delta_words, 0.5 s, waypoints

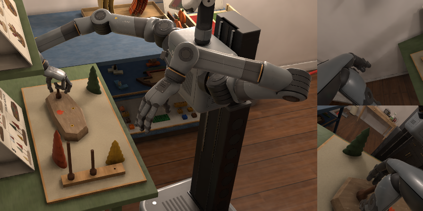R -391 1205 1724, 0 100 0, 99 0 11, 47, tips 17 15 124, 26 79 125, 6 78 125, -13 40 66. L 31 880 1131, 0 100 0, 72 0 69, 96, tips 17 13 122, 29 -106 123, 6 -107 125, -18 -107 121. Camera 1297, 3 59 80, 100 -5 0

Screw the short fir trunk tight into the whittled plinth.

R left 1 down 3 away 3 tipaway 1 ccw 61 tipleft 1 open 1t500500500i500499500m500500500r500500500 L right 0 tipaway 0
